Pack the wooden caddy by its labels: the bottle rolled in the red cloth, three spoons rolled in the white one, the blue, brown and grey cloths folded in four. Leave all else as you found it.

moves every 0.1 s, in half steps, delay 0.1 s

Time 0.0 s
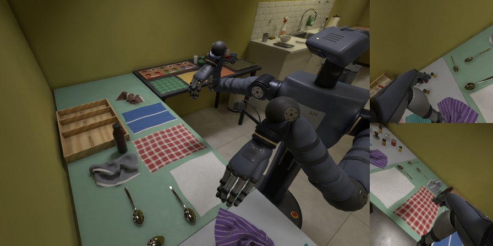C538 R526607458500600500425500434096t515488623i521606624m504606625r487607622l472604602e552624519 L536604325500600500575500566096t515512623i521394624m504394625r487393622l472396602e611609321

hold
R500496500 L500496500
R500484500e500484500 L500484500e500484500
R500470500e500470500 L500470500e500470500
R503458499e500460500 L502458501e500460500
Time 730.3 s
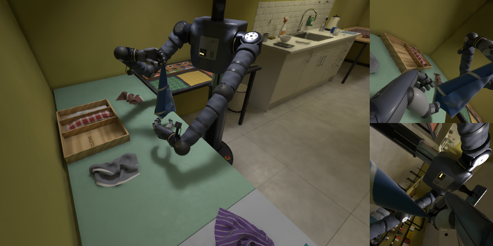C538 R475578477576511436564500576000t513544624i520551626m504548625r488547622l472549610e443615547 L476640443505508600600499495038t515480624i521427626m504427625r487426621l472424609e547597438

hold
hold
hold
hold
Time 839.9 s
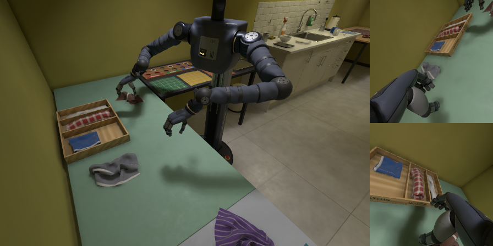C538 R412642517494600497400494494080t515499624i521594626m504594626r488595621l472595607e434597603 L492634415493600496600508505034t515478624i521429625m504429625r487428622l472427609e599581420

R541514573504520493500e505464543
R540514566504518493500
R535514554503516495500
R526512541504512497500
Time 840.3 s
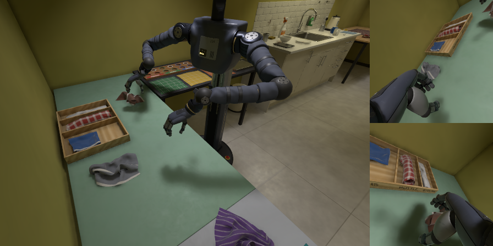C538 R421645532498600499400498508080t515499624i521594626m504594626r488595621l472595607e436590612 L492634415493600496600508505034t515478624i521429625m504429625r487428622l472427609e599581420

R519508528504508497500
R510504514
R503502504
hold
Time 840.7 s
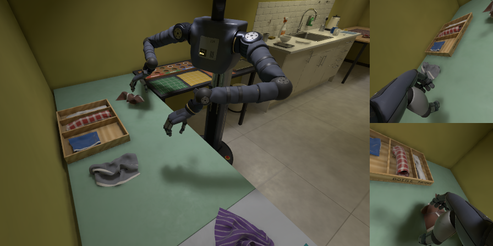C538 R424647538500600500401500513080t515499624i521594626m504594626r488595621l472595607e436588613 L492634415493600496600508505034t515478624i521429625m504429625r487428622l472427609e599581420

hold
Rt500504500i500495500m500492500r500492500l500495502
Ri501490501m500491500r499490500l496497501
Ri503495501m499496502r496494502
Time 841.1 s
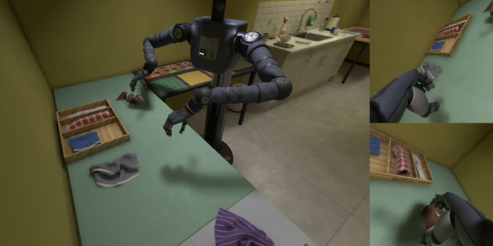C538 R424647538500600501401500513072t515502624i521589626m504588626r487588621l471592608e436588613 L492634415493600496600508505034t515478624i521429625m504429625r487428622l472427609e599581420

Ri502496501m499496502r496496502l497502500
Ri501496501m499496502r498495502
Rm500495501r500493501
Ri500495501m500494501r501493500l500498501
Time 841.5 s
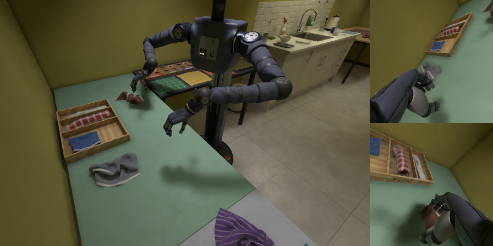C538 R424647538500600501401500513065t515503624i523583627m503584628r484582624l468593608e436588613 L492634415493600496600508505034t515478624i521429625m504429625r487428622l472427609e599581420

Ri500495500m500494500r501493500l501496501
Ri500494500m500493500r501493500l501497501
Ri499494500m500493500r501493500
Ri499495500m500493500r501493500l501498500
